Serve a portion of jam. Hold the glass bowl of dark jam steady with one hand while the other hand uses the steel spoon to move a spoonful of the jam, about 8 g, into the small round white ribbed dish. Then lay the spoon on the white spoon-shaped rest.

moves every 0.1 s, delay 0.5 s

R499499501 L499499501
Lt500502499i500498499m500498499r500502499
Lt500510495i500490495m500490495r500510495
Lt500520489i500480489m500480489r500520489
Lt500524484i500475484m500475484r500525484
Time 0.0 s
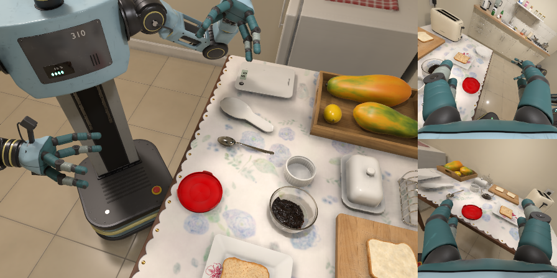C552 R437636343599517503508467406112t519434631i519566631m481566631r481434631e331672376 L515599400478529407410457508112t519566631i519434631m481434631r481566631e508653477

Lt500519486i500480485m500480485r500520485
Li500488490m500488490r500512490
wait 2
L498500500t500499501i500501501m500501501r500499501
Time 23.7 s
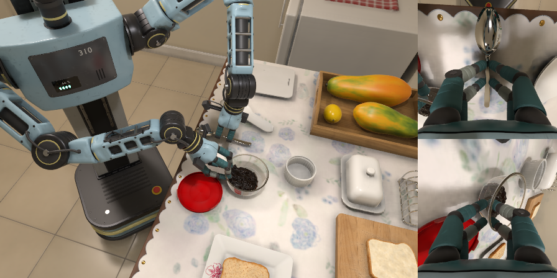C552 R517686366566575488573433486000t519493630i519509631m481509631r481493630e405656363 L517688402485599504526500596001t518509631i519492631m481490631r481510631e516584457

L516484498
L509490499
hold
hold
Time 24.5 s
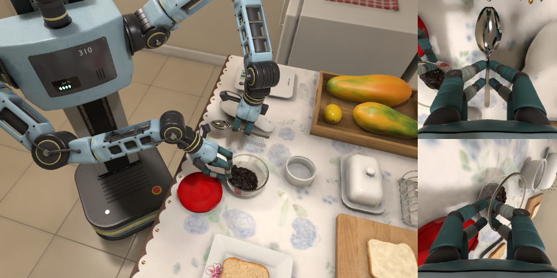C552 R517686366566575488573433486000t519493630i519509631m481509631r481493630e405656363 L529677399485599504526500596001t518509631i519492631m481490631r481510631e515584460

Rt499513494i501475485m501476486r501520489 L528480470495520489500
L532477463493524486500
L531476458492525485500
L525479454489526483500
L517482450486525482500e501502487
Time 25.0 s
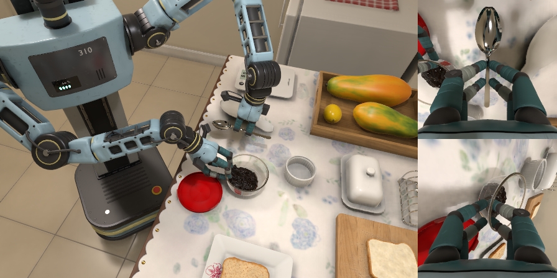C552 R517686366566575488573433486000t519493630i519509631m481509631r481493630e405656363 L530676398486599504528500596001t518509631i519492631m481490631r481510631e515584459

L511485448483525482500e501503490
L507487446482525482500e502503490
L502490445481523483500
L497492445481521484500e504506488
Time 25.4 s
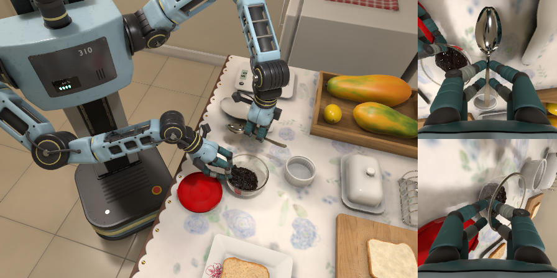C552 R517686366566575488573433486000t519493630i519509631m481509631r481493630e405656363 L541670387500600499551501586001t518509631i519492631m481490631r481510631e515583453

L491496448481519486500e505510488
L487500451482516488500e507513489
L486507462485512491500e508515489
L488513473489508495500
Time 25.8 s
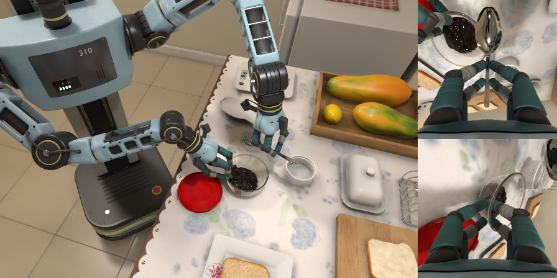C552 R517686366566575488573433486000t518493630i519509631m481509631r481493630e405656363 L546665369516597480573501568001t518509631i519492631m481490631r481510631e515584449

L491517487494505497500
L493518498
L494516504500501500500
L494513508
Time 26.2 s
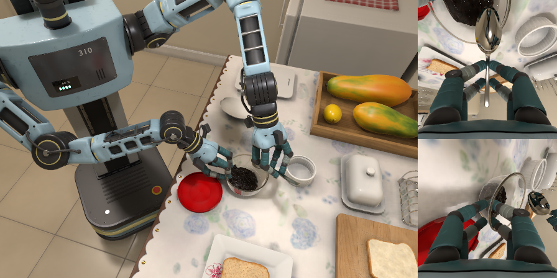C552 R517686366566575488573433486000t518493630i519509631m481509631r481493630e405656363 L546663353524589460586500552001t518509631i519492631m481490631r481510631e517586444

L495510508501500501500
L495509508
L494509508501500501500
L494509509502500501500
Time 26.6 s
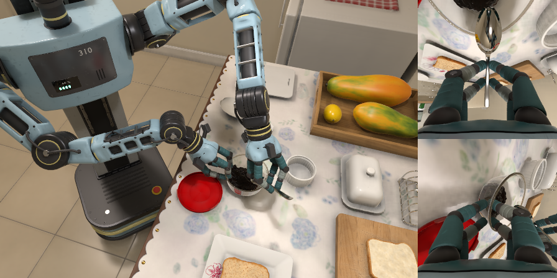C552 R517686366566575488573433486000t518493630i519509631m481509631r481493630e405656363 L543668344525582448590500543001t518509631i519492631m481490631r481510631e518589441

L495508508
L495508508503500501500
L496506506504500502500
Rt500514493i500477487m500477487r500521488 L497505505505500502500
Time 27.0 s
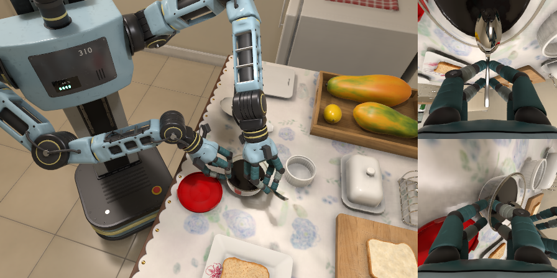C552 R517686366566575488573433486000t518493630i519509631m481509631r481493630e405656363 L541672347524582449590500543001t518509631i519492631m481490631r481510631e518589441

L497504504506500503500
L497504503507500503500
L497503503508500504500
L497502503508500504500
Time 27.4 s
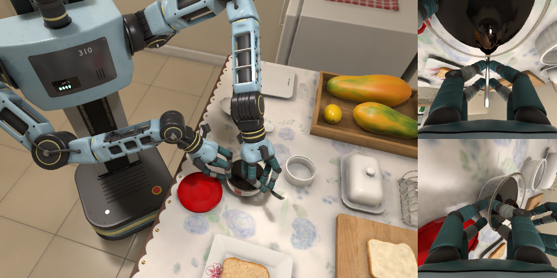C552 R517686366566575488573433486000t518493630i519509631m481509631r481493630e405656363 L540675349523584451590500543001t518509631i519492631m481490631r481510631e518589442

L497501502507500503500
L498500502506500503500
L498498501505500502500
L498495501504500502500
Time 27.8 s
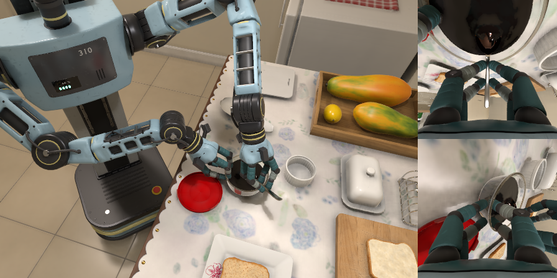C552 R517686366566575488573433486000t519493630i519509631m481509631r481493630e405656363 L539678351521587456590500543001t518509631i519492631m481490631r481510631e519591441

L498493501504500502500
L499493501504500502500
L499493501504500502500
L498493500503500501500
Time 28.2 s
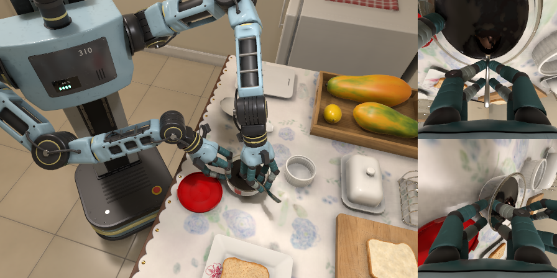C552 R517686366566575488573433486000t519493630i519509631m481509631r481493630e405656363 L539679351517591464590500543001t518509631i519492631m481490631r481510631e519592439

L499493500503500501500
L498492500503500501500
L499490500503500501500
L499488499502500501500
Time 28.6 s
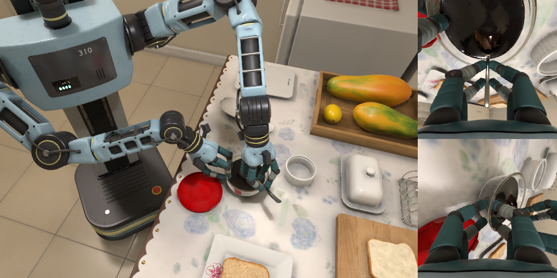C552 R517686366566575488573433486000t519493630i519509631m481509631r481493630e405656363 L539677352515594468590500543001t518509631i519492631m481490631r481510631e519592438

L500485499
L500484499
L500485499
L499488499
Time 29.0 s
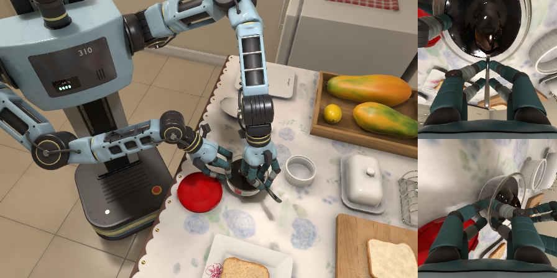C552 R517686366566575488573433486000t519493630i519509631m481509631r481493630e405656363 L539675352514595471590500543001t518509631i519492631m481490631r481510631e519592437

hold
hold
hold
L499498500
